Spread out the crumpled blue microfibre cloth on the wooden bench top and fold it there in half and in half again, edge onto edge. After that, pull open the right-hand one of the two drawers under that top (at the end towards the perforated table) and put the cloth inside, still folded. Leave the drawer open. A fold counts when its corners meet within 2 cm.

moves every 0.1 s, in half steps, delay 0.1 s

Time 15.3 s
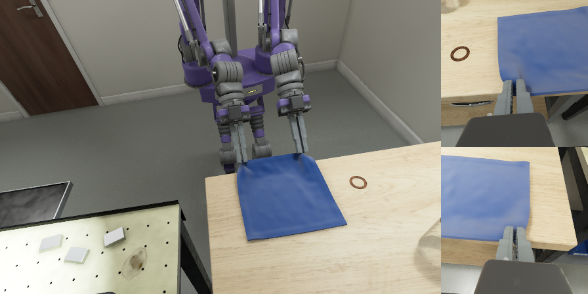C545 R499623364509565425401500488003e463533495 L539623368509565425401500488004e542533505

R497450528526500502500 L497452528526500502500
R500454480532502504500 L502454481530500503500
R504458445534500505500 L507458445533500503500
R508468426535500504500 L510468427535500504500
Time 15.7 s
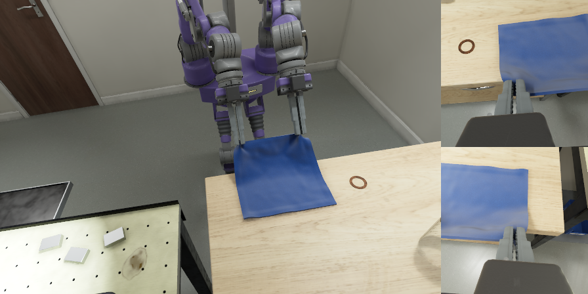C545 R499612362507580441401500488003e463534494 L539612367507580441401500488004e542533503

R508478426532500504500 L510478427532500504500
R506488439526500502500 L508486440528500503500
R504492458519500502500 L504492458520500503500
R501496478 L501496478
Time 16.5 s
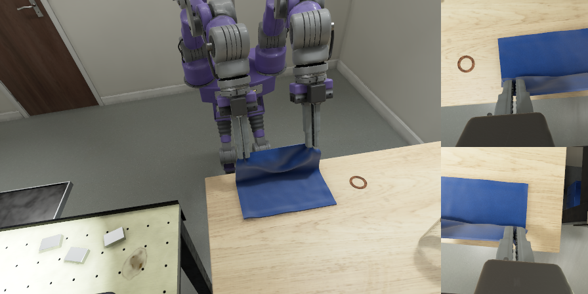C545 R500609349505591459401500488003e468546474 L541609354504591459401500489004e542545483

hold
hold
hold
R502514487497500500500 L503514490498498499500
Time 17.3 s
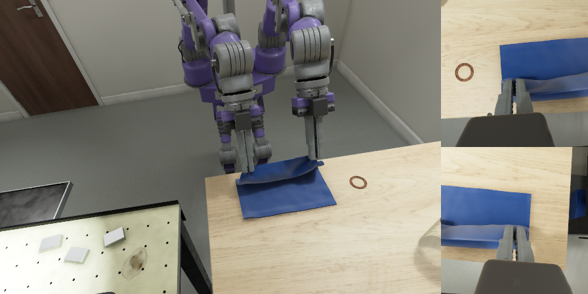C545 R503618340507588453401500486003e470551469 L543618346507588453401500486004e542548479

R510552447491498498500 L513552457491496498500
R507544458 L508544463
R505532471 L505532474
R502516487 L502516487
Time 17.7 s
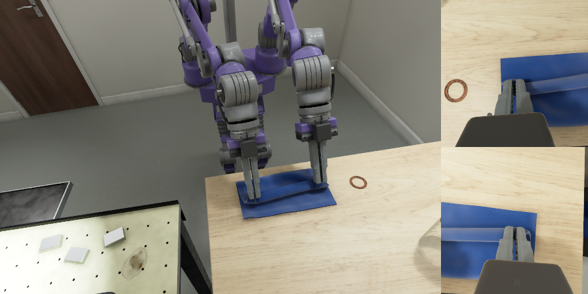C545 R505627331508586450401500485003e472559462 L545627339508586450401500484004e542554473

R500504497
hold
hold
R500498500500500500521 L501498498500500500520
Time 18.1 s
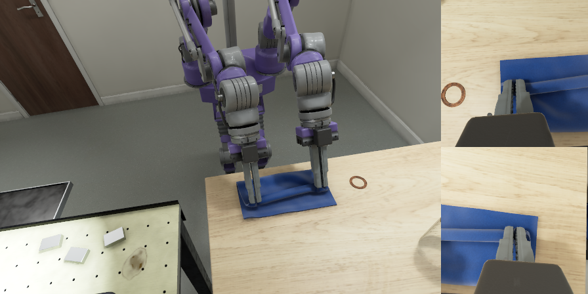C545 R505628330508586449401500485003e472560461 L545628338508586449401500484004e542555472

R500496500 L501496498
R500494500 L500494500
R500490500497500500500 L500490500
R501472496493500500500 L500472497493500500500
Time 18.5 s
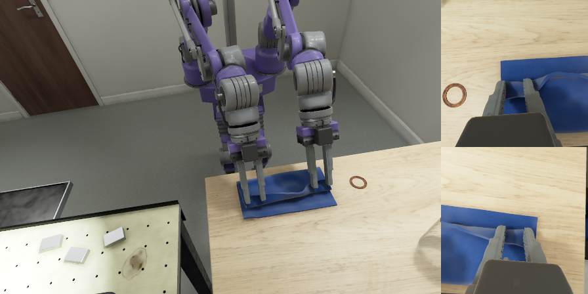C545 R505626330508586449401500485024e472559462 L545626338508586450401500484024e542555472

R496452495491498498516 L495452494488500499512
R468442506491496498500 L470450497491500498500
R437442517494494498500 L441460498493500500500
R417452527498492499500 L422474501
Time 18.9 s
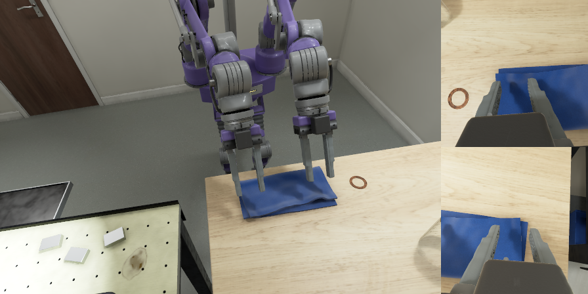C545 R499615331510583444402500482040e468552467 L539617337509582444401500484036e540552475

R410460532502492501500 L415486503
R409466534504492501500 L415492503
R409468534504492501500 L416494504
R409470537504492501500 L420502500
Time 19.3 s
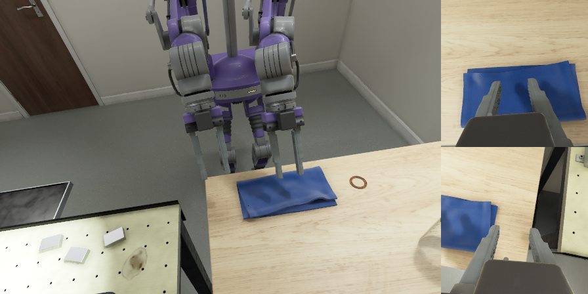C545 R479607338513584447403500476040e460544475 L521615338509582443401500484036e534553475

R410470539504494501500 L426512494500502500500
R411472541504494501500 L436522489
R416476542506494502500 L444528485500504500500
R432482534506496502500 L455526486
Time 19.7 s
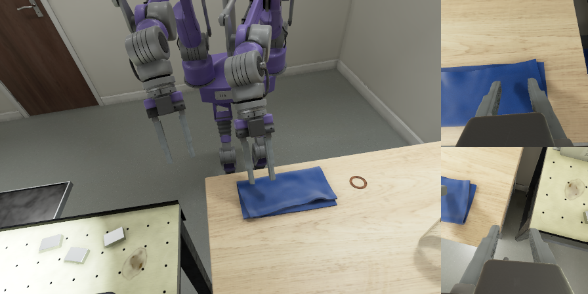C545 R461601347515585450404500472040e455539482 L507619336508582443401500486036e529558471

R452488524 L470520490
R476494512502500501500 L485510496
R491498506502500501500
L500500500
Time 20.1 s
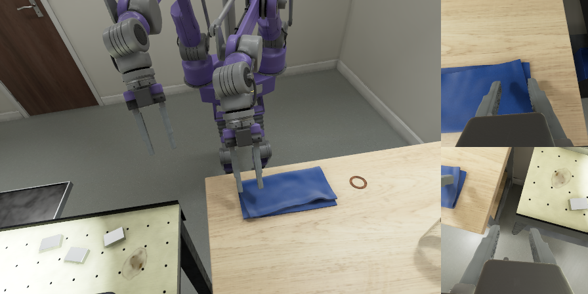C545 R454600350515586452404500471040e453538484 L503621335508582443401500487036e527560470

hold
L501502498
L503514500
L504526501
L504534501
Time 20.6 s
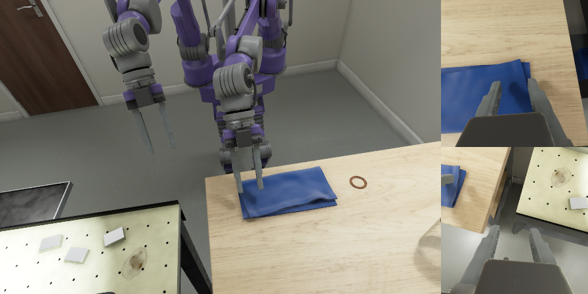C545 R454600350514587452404500471040e453538484 L503623334508582443401500487036e527561469

L504536501
L506534502
L506528502500500500464
L504516501
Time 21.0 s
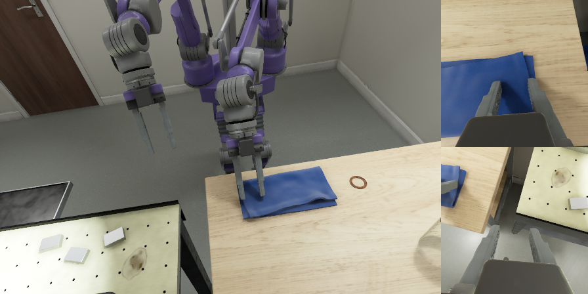C545 R454600350514587452404500471040e453538484 L504630335508582443401500487036e527561469

L504506501
L506504499
L504504498
L504504498
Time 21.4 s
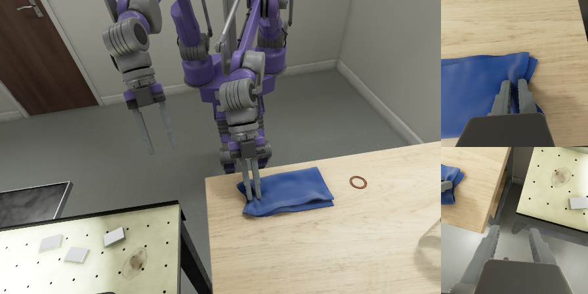C545 R454600350515587452404500471040e453538484 L505631335507582443401500487008e528561469

L506504499
hold
L506504499
hold
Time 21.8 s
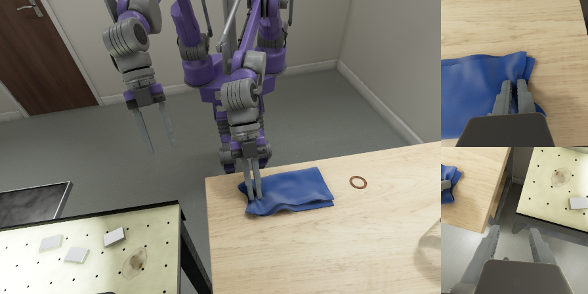C545 R454600350515587452404500471040e453538484 L506631335507582443401500487008e528561469

R498502503 L506500499502500501500
R486500525504502501500 L512484501501500508500
R474498551507506500500 L520462503498500519500
R460496575510508503500 L535440504495500529500
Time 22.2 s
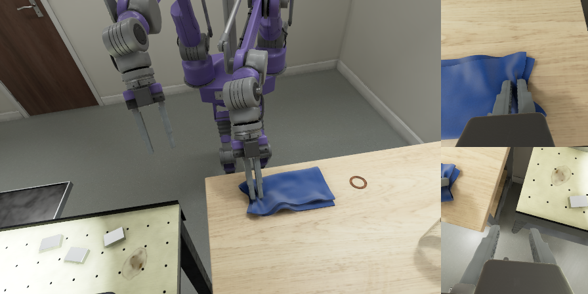C545 R452600354514588454404500472040e453536488 L507629335504582443401496487007e530558471

R453496592513508502500 L547428508495500539500
R450496595513510502500 L561432509493500545500
R449496597515510504500 L570444508493502550500
R449496597515510504500 L570464508493502550500
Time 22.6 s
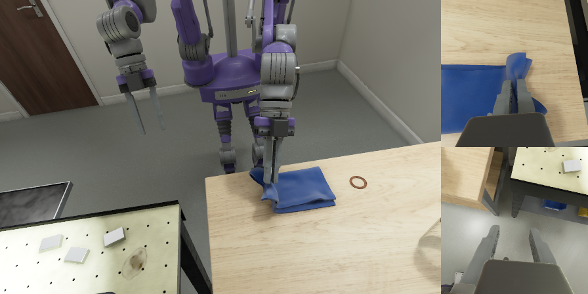C545 R442599373509591460402501479040e454531501 L518615337481578440406468487007e541550477

R449496597515510504500 L565486507494500551500
R449496597515510504500 L558512506494500551500
R453496592513510502500 L554534506494500548500
R460496575512508501500 L546546505495500544500
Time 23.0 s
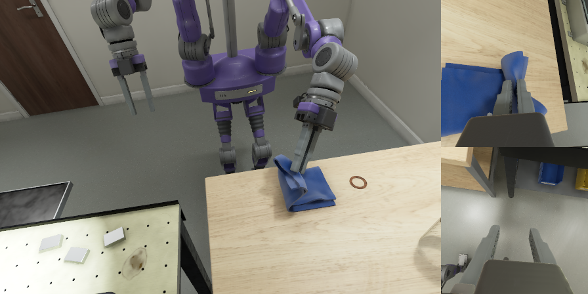C545 R431598393505595469401500486040e456528514 L532614338455563436424436490006e550550478

R470498555509506502500 L536548505496500535500
R483500530506502502500 L523544503498502526500
L514536501498502519500
L509522502
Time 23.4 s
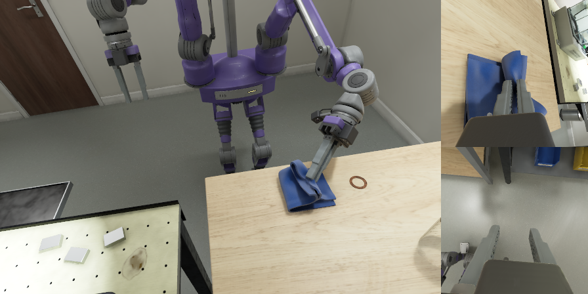C545 R426597403503596474401500489040e458527518 L539623339442549435441420492006e555555473

L502508501500500503500
hold
hold
L503482500
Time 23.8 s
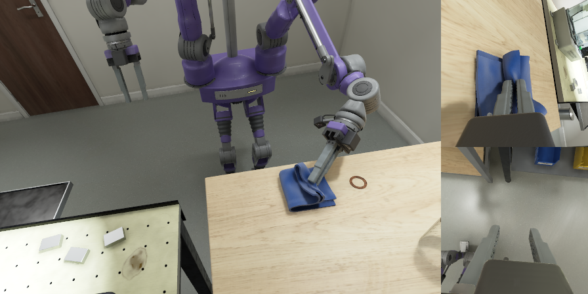C545 R426597403503597474401500489040e457527517 L539625339441547435443418493006e555556473

L507470500
L512490501
L513520502
L510524500
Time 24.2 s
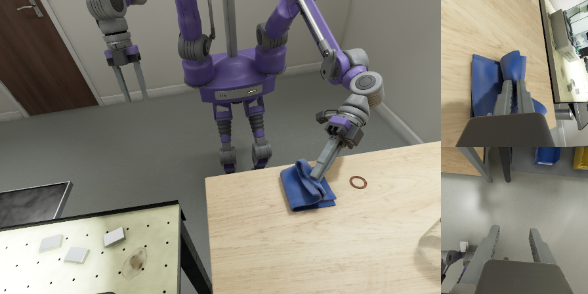C545 R426597403503597474401500489040e457527517 L541623339441547435443418492006e556556473

hold
L500502500
hold
hold
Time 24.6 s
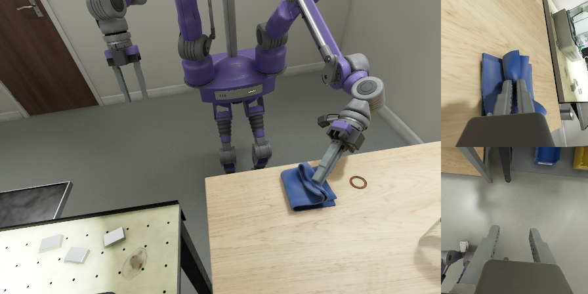C545 R426597403503597474401500489040e457527517 L542625339441547435443418492006e556556473

hold
L502498501500500500524
hold
L504496501
L506494502
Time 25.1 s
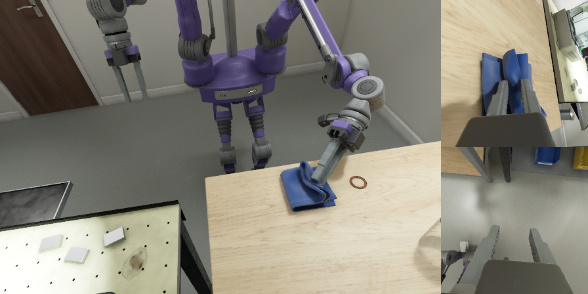C545 R426597403503597474401500489040e457527517 L542625340441547435443418492030e556556473

L518478509501500496500
L531462519502498491510
L541454539506486489500
L543456555512472491500
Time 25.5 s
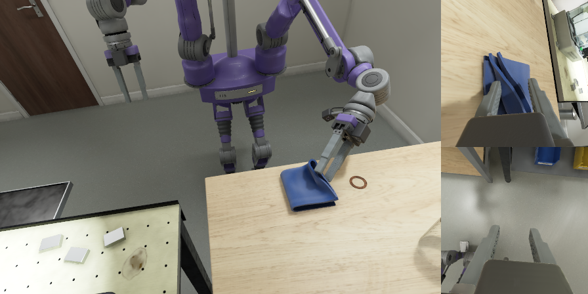C545 R426598403503597474401500489040e457527517 L547619342444550434440421491040e556550479

L532474567516458495500
L517494573520448500500
R500500500 L509506577520442503500
L509510577520442503500
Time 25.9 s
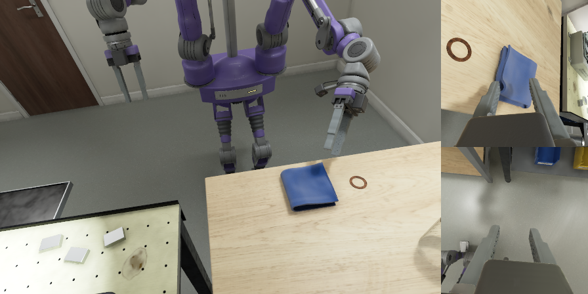C545 R426598403503597474401500489040e457527517 L553615357468560427446425462040e550536497

L510514576519442505500
L514524574517442508500
L523546563512442511500
L529570547505446514500
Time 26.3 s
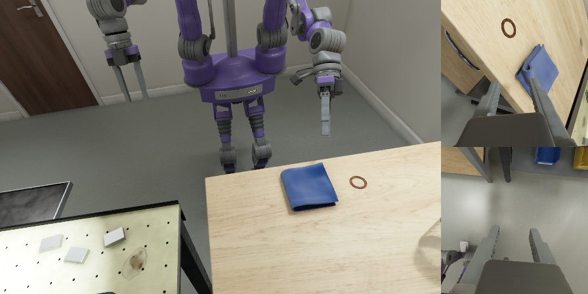C545 R426597403503597474401500489040e457527517 L556619373496569428471430435040e546531510

L533588523496460515500
L533596500489476514500
L535598487485484514500
L534594485483486512500
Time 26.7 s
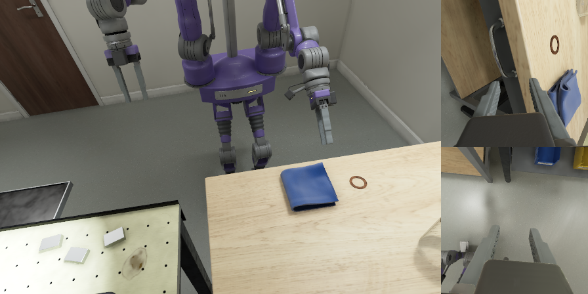C545 R426597403503597474401500489040e457527518 L562638377507565425496425434040e548536498

L526574489487488510500
L518552493491492508500
L510528497
hold
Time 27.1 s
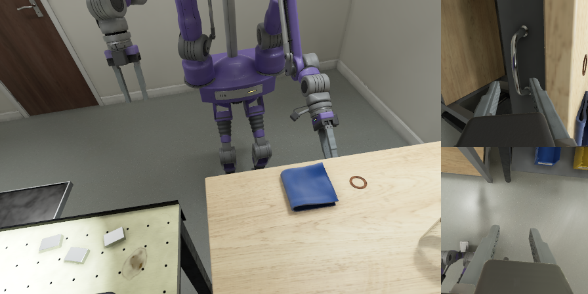C545 R426597403503597474401500489040e457527518 L567652375509559419506419442040e550543487

hold
hold
L500510483
L504520465
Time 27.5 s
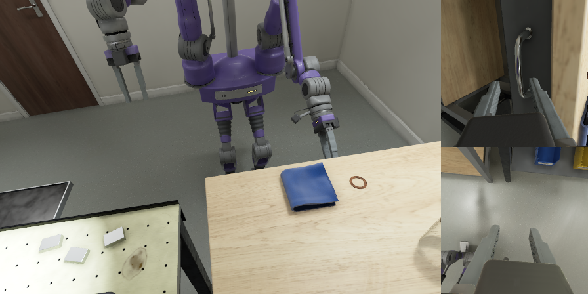C545 R426597403503597474401500489040e457527518 L567653374509559420506419441040e551544485

L505526454498500499500
L505526454497500500500
L504524458
L505520466498500499460
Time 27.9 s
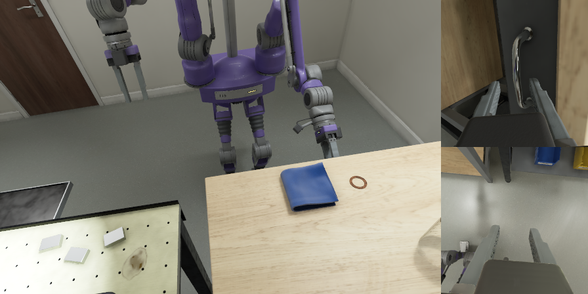C545 R426597403503597474401500489040e457527518 L568658365509558419507418442040e552550478

L503512480
L500506490
L501502496
L501502496
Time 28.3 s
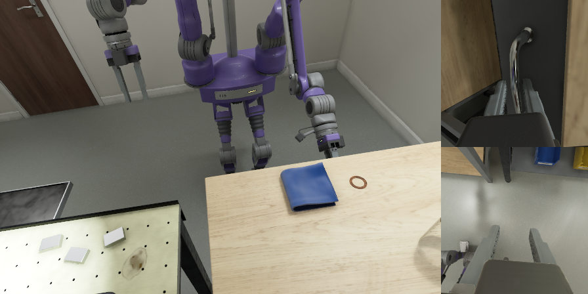C545 R426597403503597474401500489040e458527518 L569660361509557418506418443012e552552475

L501506496
L501506498
L499508514502498501500
L496508535503498502500
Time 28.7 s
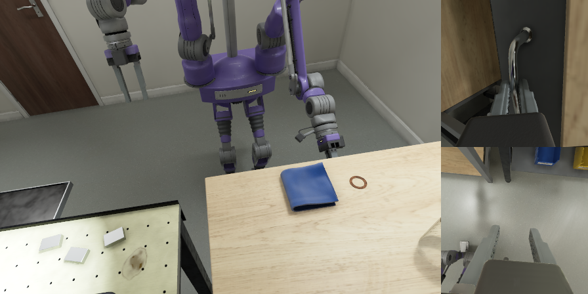C545 R426597403503597474401500489040e457527518 L569660361509557418505418443012e552552475

L493508562508498503500
L490508586515500504500
L489508600519500505500
L488508602521500506500
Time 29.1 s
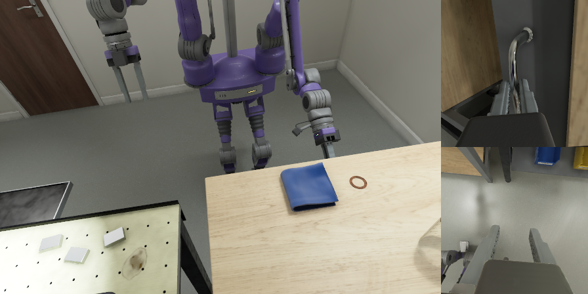C545 R426598403503597474401500489040e457527518 L568660373509560421506420440012e551547482

L489510604522498504500
L488510609524500505500
L487510613526500505500
L487510613526500505500
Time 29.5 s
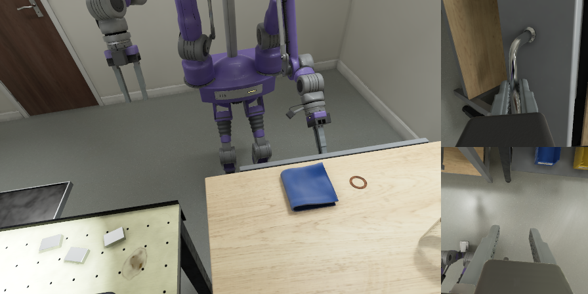C545 R426598403503597474401500489040e457527517 L565660395508571430507429430012e549538494

L488512612526498505500
L487512610528498506500
L487512613528500506500
L487512613528500506500
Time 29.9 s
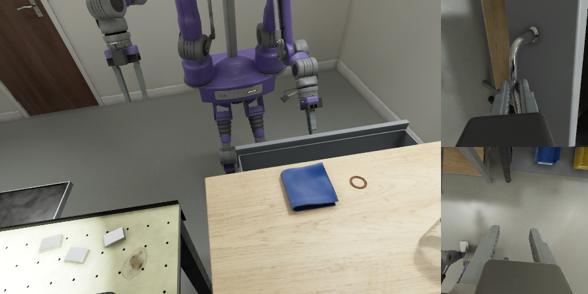C545 R426598403503597474401500489040e457527517 L563661417507581442508442419012e547532508

L487512613528498506500
L486512608526498505500
L487512596524498505500
L490512583519498505500
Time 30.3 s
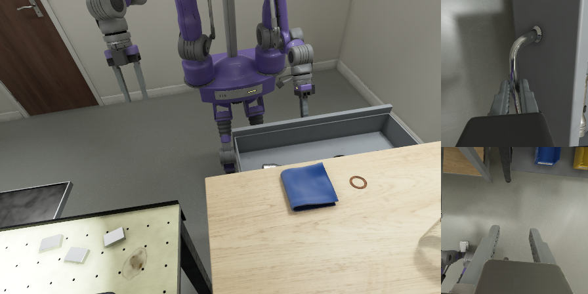C545 R426597403503597474401500489040e457527517 L560661439506590457509457410012e544528522

L490512563515498504500
L493510545513500502500
L495510524
hold
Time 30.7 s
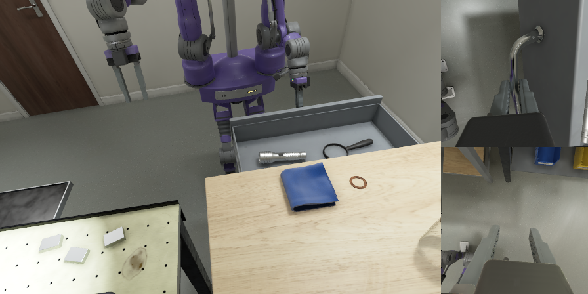C545 R426597403503597474401500489040e457527518 L559661451505594465509465407012e543527529

hold
L496508505503498502524
L496506505
L496504505
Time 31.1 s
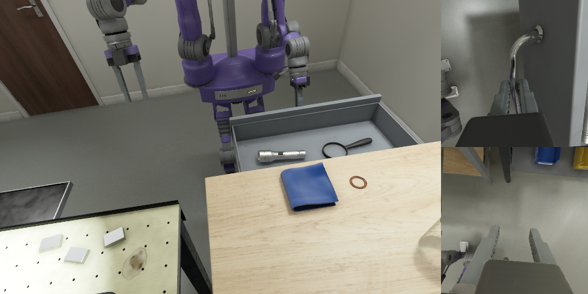C545 R426597403503597474401500489040e457527518 L559661451505594465509465407012e543527529

L497498508
L499472512
L500446517500500500508
L499416514500506500500
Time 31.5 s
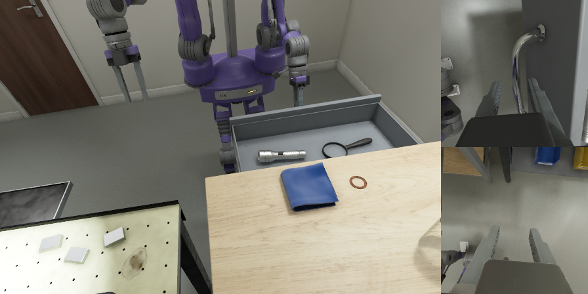C545 R426597403503597474401500489040e457527517 L559657453504594467510466406042e540527541

L499396502500512497500
L501386476499522492500
L503384450500530487500
L503388430501538486500
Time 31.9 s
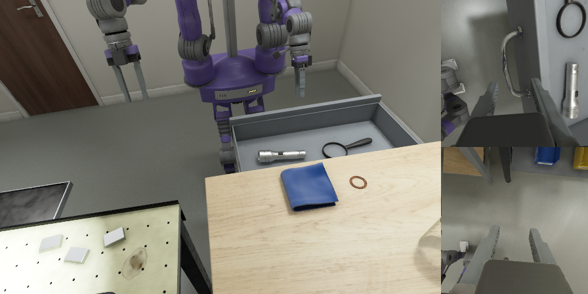C545 R426597403503597474401500489040e457527517 L559636451504594466498466406044e536531561

L498398416499542484500
L489420396499546482500
L478446380499550479500
L468470370497552478500
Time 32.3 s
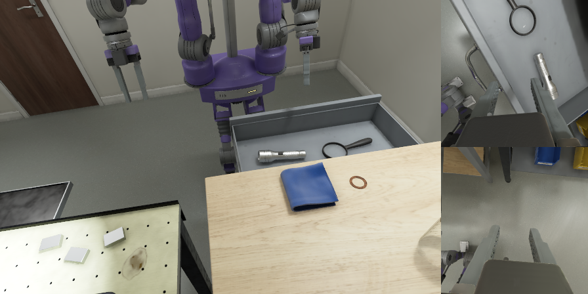C545 R426597403503597474401500489040e457527518 L558616432505594466465469412044e541528549

L463486367495552476500
L463492367495550476500
L463492367495550476500
L462490368495552476500
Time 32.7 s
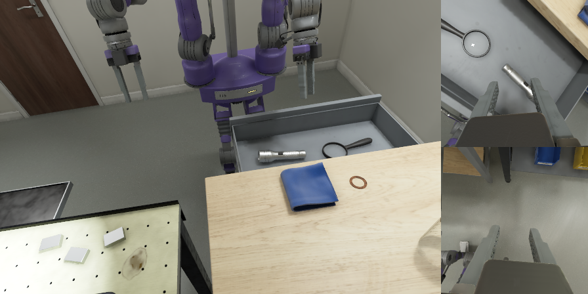C545 R426597403503597474401500489040e457527518 L550613403507592462430477432044e544528524

L460490367496552479500
L460492367496550479500
L463494367494550478500
L468500370496546479500
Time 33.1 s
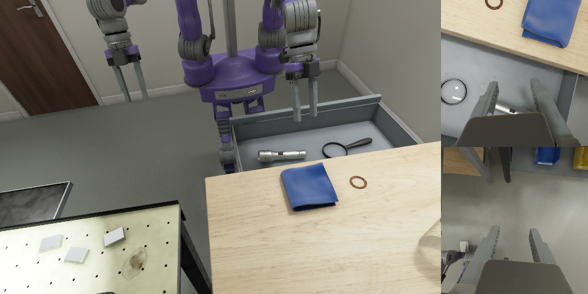C545 R426597403503597474401500489040e457527518 L542611375507590457407490464044e543534501

L476508373496538482500
L488524383497524488500
L499536396498512496500
L506536419498504499500
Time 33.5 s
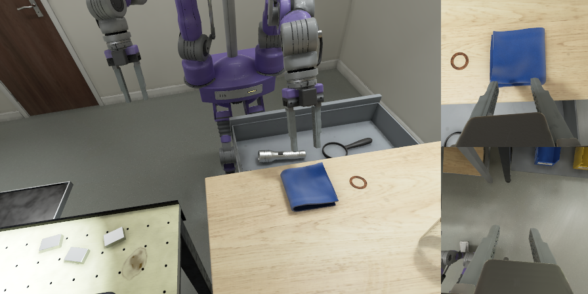C545 R426597403503597474401500489040e457527518 L538614349506589454401500487044e541549479

L507528445
L503514472
hold
hold
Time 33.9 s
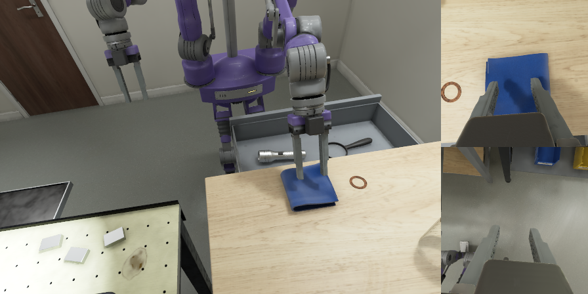C545 R426597403503597474401500489040e457527518 L539619339506589454401500488044e541556472

L502500501
hold
hold
L500516500
L500530500
